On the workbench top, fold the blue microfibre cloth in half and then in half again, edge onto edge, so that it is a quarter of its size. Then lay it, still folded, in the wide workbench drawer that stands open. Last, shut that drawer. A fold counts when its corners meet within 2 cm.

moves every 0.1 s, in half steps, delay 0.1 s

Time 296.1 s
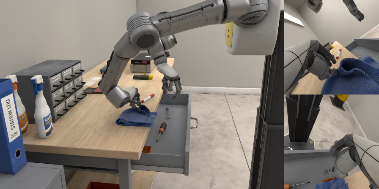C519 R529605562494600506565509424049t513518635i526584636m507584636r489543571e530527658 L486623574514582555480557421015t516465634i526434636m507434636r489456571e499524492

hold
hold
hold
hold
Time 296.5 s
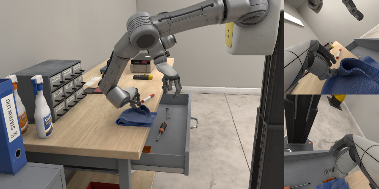C519 R529604562494600507564509424049t513518635i526584636m507584636r489543571e530527658 L486623574514582555480557421015t516465634i526434636m507434636r489456571e499524493

hold
hold
R503498503497510499500
R505498507496522500500e514504527
R504500511492530501500e524508540
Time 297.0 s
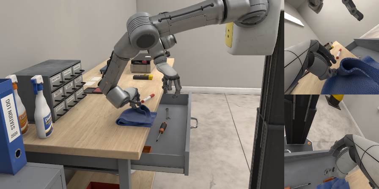C519 R529604563495600506558507419049t513518635i526584636m507584636r489543571e531527660 L486623574514582555480557421015t516465634i526434636m507434636r489456571e499524493

R505500513489534500500
R505498513489538500500
R505500513491538499500
R504500511489538500500
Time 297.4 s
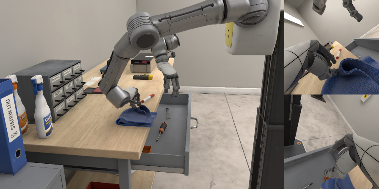C519 R529604565497600499532500405049t513518635i526584636m507584636r489543571e538532670 L486623574514582555480557421015t516465634i526434636m507434636r489456571e499524493

R504502511489538500500
R504502511490538502500
R504502511490536502500
R506502511489536504500
